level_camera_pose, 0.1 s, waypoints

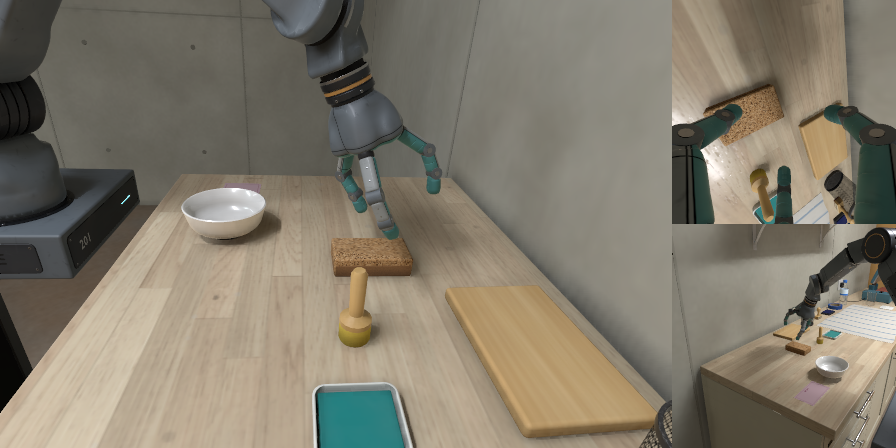R 86 211 474, 43 90 -1, 67 -32 -67, 102, tips 0 -60 147, 50 29 147, -50 29 147. Camera 1226, 2 46 89, 100 -5 0
R522553369543590499567468433102t500500500i500500500m500500500

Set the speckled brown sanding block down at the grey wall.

R517558372544590502554475419104i501501500m498501500
